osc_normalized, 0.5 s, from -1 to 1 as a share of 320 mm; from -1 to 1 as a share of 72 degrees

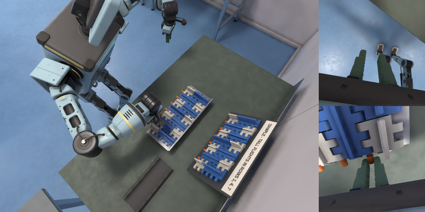R 493 -192 55, 0 0 -100, -35 -94 0, 11. L 394 330 131, 0 -1 -100, 0 -100 1, 24. Base. Camera 661 -504 962, -16 40 -90, 93 36 -1

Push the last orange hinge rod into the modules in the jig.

[0.013, -0.007, 0.000, 0.000, 0.000, 0.000, 0.53, 0.000, 0.000, 0.000, 0.000, 0.000, 0.000, 0.57, 0.000, 0.000, 0.000]
